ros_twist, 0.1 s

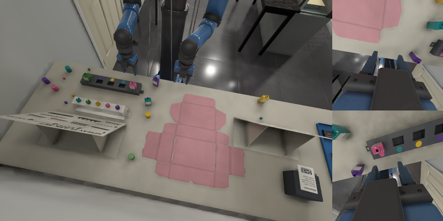R 342 -176 128, 0 -1 -100, -8 -100 1, 56. L 357 120 148, 0 -1 -100, 1 -100 1, 56. Base. Camera 892 94 827, -44 -3 -90, -18 98 6

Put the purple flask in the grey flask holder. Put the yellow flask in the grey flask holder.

right_twist: {linear: {x: -0.049, y: 0.271, z: -0.050}, angular: {x: 0.00, y: 0.04, z: -0.08}}
right_gripper: {position: 0.056}
left_twist: {linear: {x: -0.025, y: 0.266, z: -0.026}, angular: {x: 0.00, y: 0.00, z: 0.00}}
left_gripper: {position: 0.056}
cmd_vel: {linear: {x: 0.000, y: 0.000}, angular: {z: 0.00}}
